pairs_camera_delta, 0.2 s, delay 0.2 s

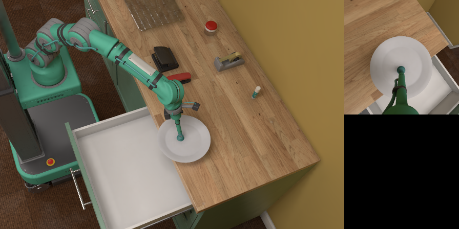R 40 107 1702, 15 62 77, -2 78 -62, 0. Camera 2485, 10 -49 -87

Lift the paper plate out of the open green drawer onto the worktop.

position x=+67 y=-10 z=+39 rotation rx=+1.0 ry=-2.4 rz=-2.8
